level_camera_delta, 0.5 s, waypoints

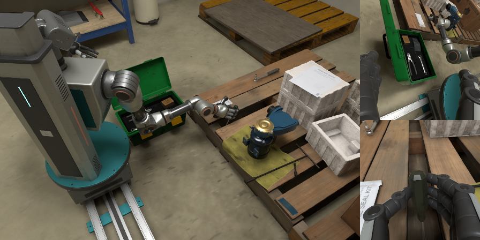R 271 1207 1215, 80 47 37, 45 -7 -89, 21, tips 0 -21 145, 23 17 147, 0 18 147, -23 18 147. L -556 911 1391, 85 51 -15, 10 -43 -90, 126, tips 0 76 145, 23 -74 147, 0 -74 147, -23 -74 147. Base. Camera 1399, -3 72 69, 100 4 0

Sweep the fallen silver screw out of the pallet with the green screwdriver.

R503499488502504501485t500522491i500487495m500488496r500487495 L500500500t500500500 B500500500
